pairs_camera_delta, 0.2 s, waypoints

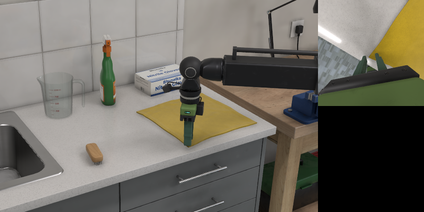R 98 109 1767, -1 89 46, 18 -45 87, 31. Camera 1777, 2 -91 -42

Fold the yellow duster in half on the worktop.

position x=+0 y=+6 z=+3
